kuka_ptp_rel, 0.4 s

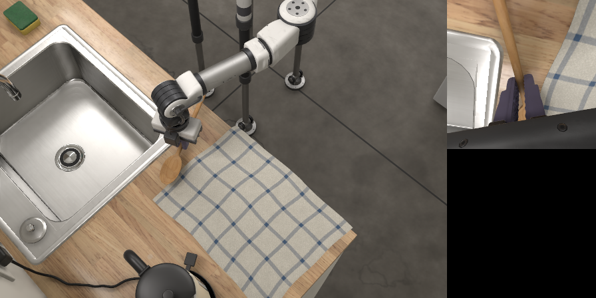R joints 52 95 90 52 86 93 141, 380 -662 949, 0 0 -100, 91 42 0, 10. Torso joints 640. Camera 913 -970 2177, -33 27 -90, 71 70 -4

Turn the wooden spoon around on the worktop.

PTP_REL {A1 0.64, A2 -1.26, A3 0.35, A4 -1.20, A5 0.69, A6 -0.88, A7 21.09}
GRIP(0.0)
